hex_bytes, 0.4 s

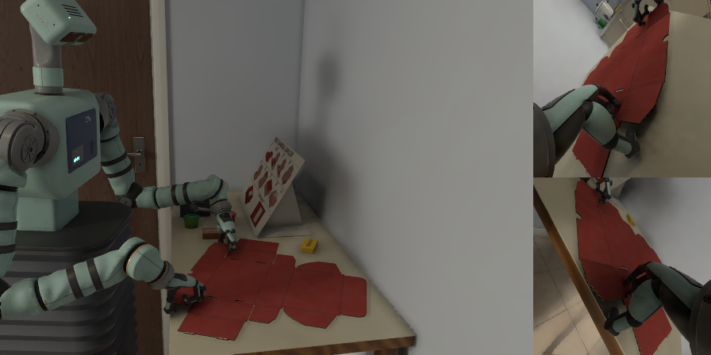R -173 608 939, 9 99 6, 84 -10 54, 31, tips 13 10 91, 13 69 91, 5 37 62. L -103 608 1267, 6 99 -9, -54 11 83, 30, tips 13 -10 91, 13 -68 92, 5 -37 62. Base. Camera 610, 1 28 96, 100 -3 0

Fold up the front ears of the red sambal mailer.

8028007E5800800800A00800800800800800800800800800800800800800800800A11800800800800800800800800800800800800
